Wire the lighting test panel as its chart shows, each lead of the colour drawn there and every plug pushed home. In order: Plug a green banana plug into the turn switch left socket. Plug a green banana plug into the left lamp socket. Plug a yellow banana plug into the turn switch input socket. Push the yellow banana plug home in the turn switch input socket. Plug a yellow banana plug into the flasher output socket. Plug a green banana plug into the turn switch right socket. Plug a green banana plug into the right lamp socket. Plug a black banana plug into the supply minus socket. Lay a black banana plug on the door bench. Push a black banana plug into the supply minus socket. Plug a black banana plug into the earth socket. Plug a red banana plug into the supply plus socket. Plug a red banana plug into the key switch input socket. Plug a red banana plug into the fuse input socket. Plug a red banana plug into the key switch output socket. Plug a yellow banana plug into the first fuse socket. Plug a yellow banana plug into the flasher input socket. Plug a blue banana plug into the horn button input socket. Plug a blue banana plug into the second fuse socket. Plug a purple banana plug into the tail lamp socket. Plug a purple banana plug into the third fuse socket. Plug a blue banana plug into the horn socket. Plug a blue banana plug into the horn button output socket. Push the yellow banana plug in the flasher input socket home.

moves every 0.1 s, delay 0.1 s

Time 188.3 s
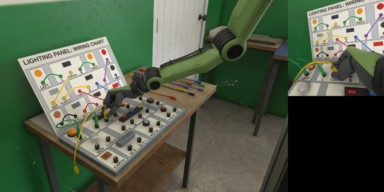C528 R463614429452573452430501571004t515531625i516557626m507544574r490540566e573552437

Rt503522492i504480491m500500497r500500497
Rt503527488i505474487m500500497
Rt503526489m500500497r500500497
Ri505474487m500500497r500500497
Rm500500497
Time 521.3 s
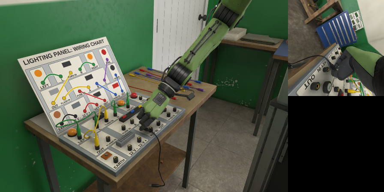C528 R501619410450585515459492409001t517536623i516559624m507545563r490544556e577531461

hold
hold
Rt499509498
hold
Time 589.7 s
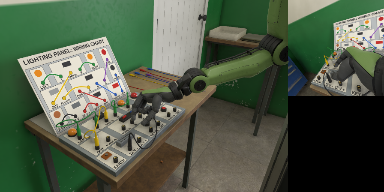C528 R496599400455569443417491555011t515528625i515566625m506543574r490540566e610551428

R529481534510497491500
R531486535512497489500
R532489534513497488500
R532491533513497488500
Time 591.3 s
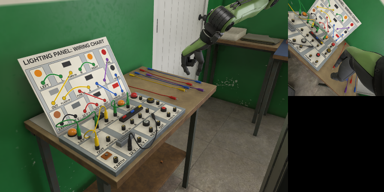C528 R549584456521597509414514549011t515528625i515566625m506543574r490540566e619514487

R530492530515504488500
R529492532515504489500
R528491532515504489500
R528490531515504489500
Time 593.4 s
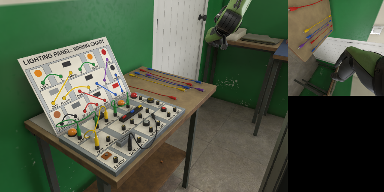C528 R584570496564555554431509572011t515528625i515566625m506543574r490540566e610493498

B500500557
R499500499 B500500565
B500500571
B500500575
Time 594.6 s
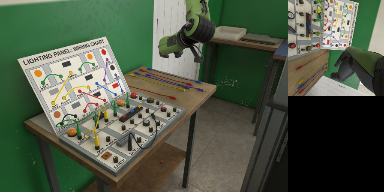C528 R525570457522555580403509520011t515528625i515566625m506543574r490540566e546494473

R501500501 B500500530
R501500501 B500500518
R501500501
R501500501
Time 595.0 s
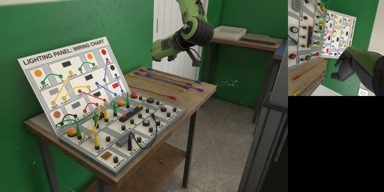C528 R518570447514555582401509511011t515528625i515566625m506543574r490540566e537494466

hold
hold
hold
R498499497500499499500
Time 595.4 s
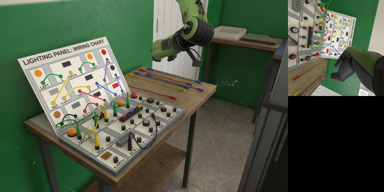C528 R518570448514555582401509511011t515528625i515566625m506543574r490540566e537493466

R496497495500497499500
R494494490501493497500
R492492486501490496500
R490491485501489496500
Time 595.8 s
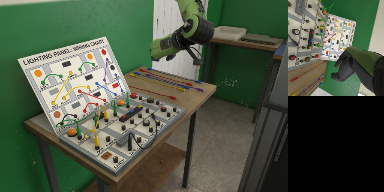C528 R516569445510554583401513504011t515528625i515566625m506543574r490540566e535493465

R491490485502489496500
R492490485502489496500
R492490485502490496500
R493490485502490496500
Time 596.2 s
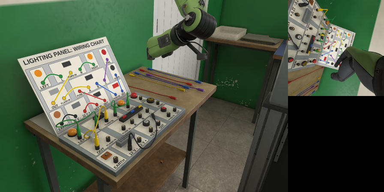C528 R512564438500552585402519488011t515528625i515566625m506543574r490540566e529490462

R493491486502490497500
R495493489501492497500
R497495493501495498500
hold
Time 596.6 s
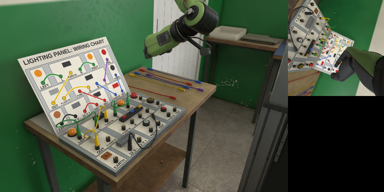C528 R509561433491550586406524476011t515528625i515566625m506543574r490540566e524487460

R500499499500499500500
hold
hold
R500501500
R501505500e501506500
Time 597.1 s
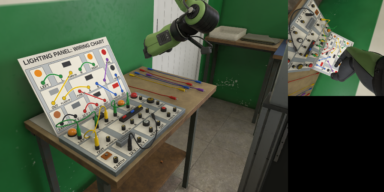C528 R509561432490550586406524475011t515528625i515566625m506543574r490540566e523487459

R501510500e501511500
R501515500e501516500
R500520500e501520501
R500525500e502524501
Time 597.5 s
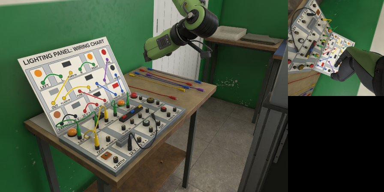C528 R509565432490550586406524475011t515528625i515566625m506543574r490540566e523491459

R500528499e504526502
R501527499e503525502
R501525499e502524501
R501523499e501523500
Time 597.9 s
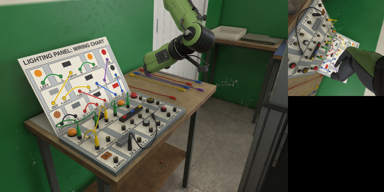C528 R509576433491550586406525475011t515528625i515566625m506543574r490540566e524501460

R501523499e500522500
R501524499e501523500
R501524499e501523501
R501524499e501523500
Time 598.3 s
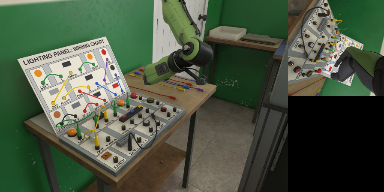C528 R509586433491550586406525475011t515528625i515566625m506543574r490540566e524511460

R501523499e500522500
R501524499e501523500
R501524499e501523501
R501524499e501523501
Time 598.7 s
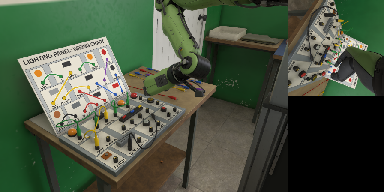C528 R509596432490550586406525475011t515528625i515566625m506543574r490540566e524521460

R501523499e500523500
R501523499e500522500
R501524499e501523500
R501523500e500522500
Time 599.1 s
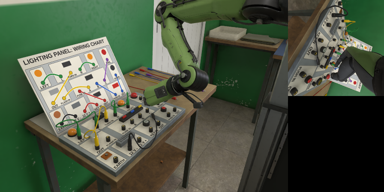C528 R509606432490550586406525475011t515528625i515566625m506543574r490540566e524531460

R501519500e498521499
R501513499e498516499
R500507499
hold
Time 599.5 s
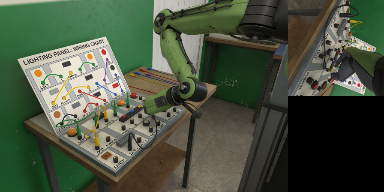C528 R509614432490550586406524475011t515528625i515566625m506543574r490540566e523540459

hold
hold
R500501500
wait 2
R501501500499502501500
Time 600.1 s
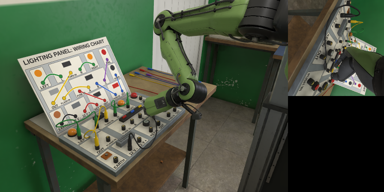C528 R509614432490550586406524475011t515528625i515566625m506543574r490540566e523540459

R500502500497504503500
R500503500495505505500
R500503500494507506500
R500504500493508506500
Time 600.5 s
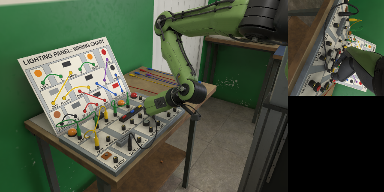C528 R509615432492553584404519479011t515528625i515566625m506543574r490540566e524541460

R500504500493508507500
R500504501493508507500
R500504501493508506500
R500505501493507506500
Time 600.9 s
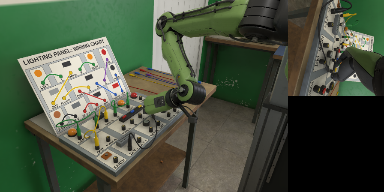C528 R509617432497561579401508489011t515528625i515566625m506543574r490540566e525542460

R500506501493506505500
R500508501494504503500
R501510501495502501500
R501509501496501500500
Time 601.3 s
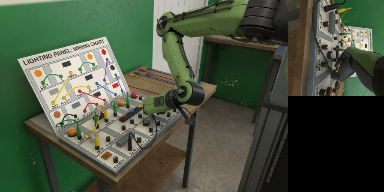C528 R509620432499569573400501498011t515528625i515566625m506543574r490540566e526542461

R501507500497500500500
R500505499498500500500
R500503499
R501502500499500500500
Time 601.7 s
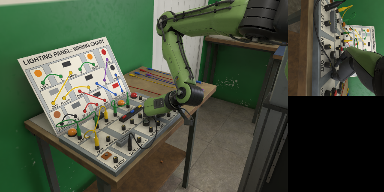C528 R509623433500572569400501499011t515528625i515565625m506543574r490540566e526541461

hold
Rt501500500
hold
Ri500499500
R499502500i500498500
Rt501506500i501494500
hold
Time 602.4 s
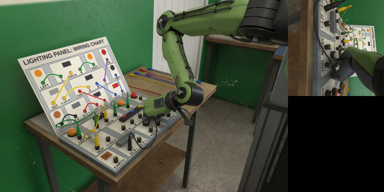C528 R509623432500573569400501499011t514528625i515566625m506543574r490540566e526541461

Ri501494500
Rt500506500i501492500
Rt500506499i501492499
Ri501490499
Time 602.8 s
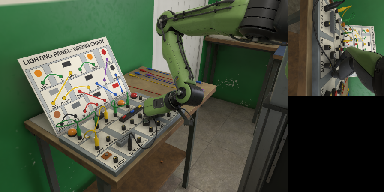C528 R508623432499573569400500499004t515534625i515563627m506543574r490540566e526541461

Rt500501500
Rt501508497i503484495m500500499r500500499
Rt502519493i504475490m501500497r500500497
Rt504528487i507467484
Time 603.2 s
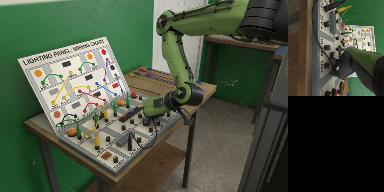C528 R508623432499573569400500499001t515537625i515561627m506543574r490540566e525541461

Rm500500497r500500497
Rm500500497r500500497
Rt503526488m500500497
Rm500500497r500500497
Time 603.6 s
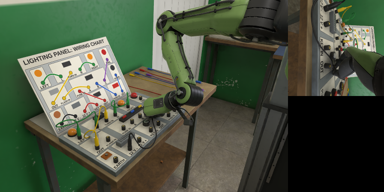C528 R508623432499573569400500499000t515539624i515560627m506544570r490540562e525541461

hold
Rm500500497r500501497
hold
R502502500
R502496500m500500497r500501498e502495501
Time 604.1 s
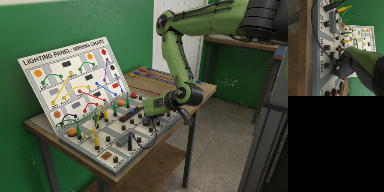C528 R508623432499573569400500499000t515539624i515560627m507544566r490541558e525541461

R501487501e501486501
R500478501t502521492i505473489m500501498r500501499e500478500
R501476500t501512496i503482493m500501498r500501499e500477500
R500478500i503483494m500501499e501478501
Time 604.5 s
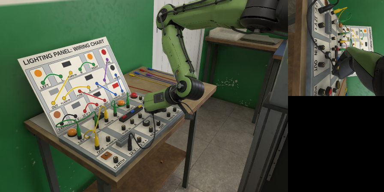C528 R509616432500573569400501499000t515538624i515559627m507544563r490542556e526535461

R500485500e501485501
hold
R500499500
hold
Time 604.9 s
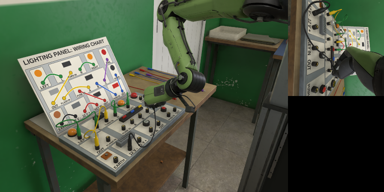C528 R509611433500573569400501499000t515537624i516559626m507545562r490543555e526529461

hold
hold
R500497500e501498500
R500491500e501491500
R500483500e500483500
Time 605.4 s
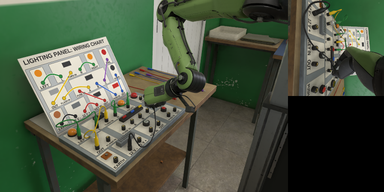C528 R509611432500573569400501499000t515537624i516559626m507545562r490543555e526529461

R500476500e498477499
R500471500e496474498
R500472500e497475498
R499475500e499477499
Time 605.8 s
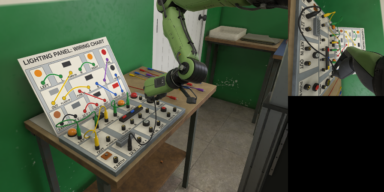C528 R509601432499573569400501498000t515537624i516559626m507545562r490543555e525519461

R499477500e500478500
R500479501e501479501
R500484501e503483502
hold
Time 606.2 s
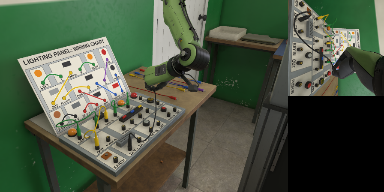C528 R509591432499573569400501498000t515537624i516559626m507545562r490543555e525510461

hold
hold
hold
hold
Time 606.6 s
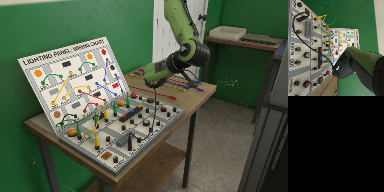C528 R509590433500573569400501499000t515537624i516559626m507545562r490543555e526508461

hold
R499500497499500500500
R496501493497499500500
R493503487495498501500
R490504481492498501500
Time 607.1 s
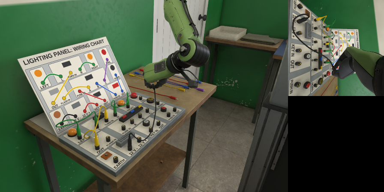C528 R508590431499574567400501498000t515537624i516559626m507545562r490543555e526508461

R489505476490497501500
R488504473489496501500t502515495i502485495
R489503472489496500500
R490502472489495500500
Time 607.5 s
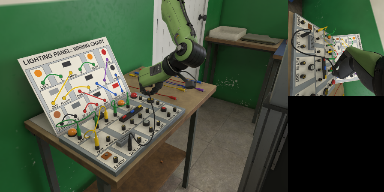C528 R503592421496582557400499494000t515537624i516559626m507545562r490543555e524509459

R490499472489495500500
R489497471489494501500
R488496470490493501500
R488495471490493501500
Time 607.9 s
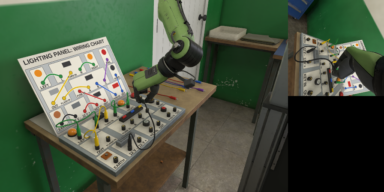C528 R498592408492590542401497486000t515537624i515559627m507545562r490543555e521508457

R489495471490492500500
R490495471491492500500
R490496471490492499500
R490498471489493498500
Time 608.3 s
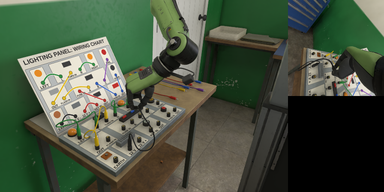C528 R494590395487595529403494476000t515537624i515559627m507545562r490543555e515504453

R489504471488493496500t502516495i503483494
R487509473486494495500
R486511478485496494500t502518493i503480492
R486513483485498493500t503521491i504477491
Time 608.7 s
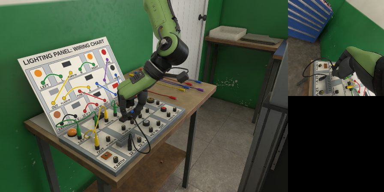C528 R489591382490599510406494467000t516537625i516559627m507545562r490543555e511501449

R487514487486499493500t503524490i505475489
R488513490486500492500t503526488i505472487
R489513493485501492500t504528487i506470486
R489513496485501492500i506470486
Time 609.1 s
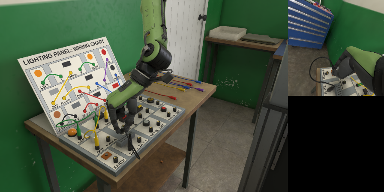C528 R484597376501599489406497467000t516537624i516559626m507545562r490543555e513503451

R491512498485501492500t503525489i505472488
R492510499485501492500t503528487i506470486
R493509500485502492500t502521491i504477490
R494507501484502492500t501513495i503484494
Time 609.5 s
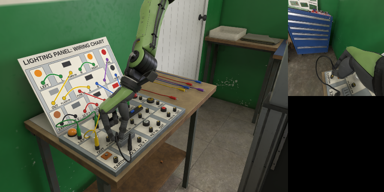C528 R480601374513594468405502468000t516538624i516559626m507545562r490543555e517509454

R495506502484502492500
R496505503485503493500
R497504503486503494500
R499503502488502495500
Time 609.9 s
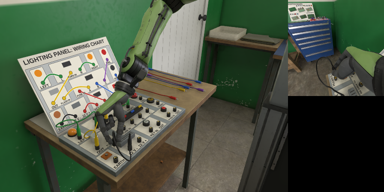C528 R478603374522582447405506470000t515537624i516559626m507545562r490543555e523516456

R500502502490502496500
R500501501492502497500
R500500501495501498500t503515495i502485495
R500500501497501499500
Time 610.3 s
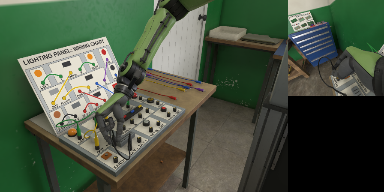C528 R478603375525571434404508472000t515537624i516559626m507545562r490543555e528522456

hold
hold
hold
hold
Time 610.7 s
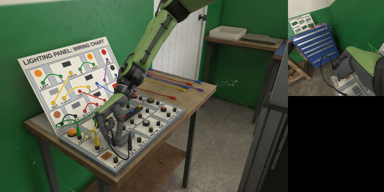C528 R478603375525569432404508473000t516537624i516559627m507545562r490543555e529523456

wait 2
R501502500500500501500
R501505500499501501500
R501509500499502502500
R501511499499502503500
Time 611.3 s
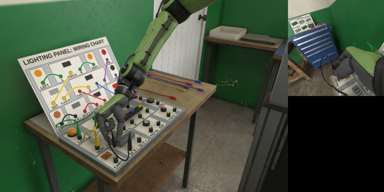C528 R478604375524569431404507473000t517537624i516559627m507545562r490543555e530525456

R502512499499502504500
R502512500499502504500
R501509500500502503500t501514495
R501506499
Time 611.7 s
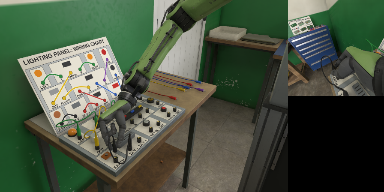C528 R478609375518569430403501476000t517537624i516559627m507545562r490543555e535532455

R501503499500501501500
hold
hold
hold
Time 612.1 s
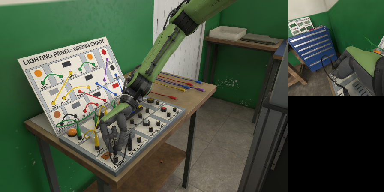C528 R479611375516569430403500477000t516537624i516559627m507545562r490543555e537534455

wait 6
R500500501
R500502501
R500503501
R500503500499501500500
R500503500
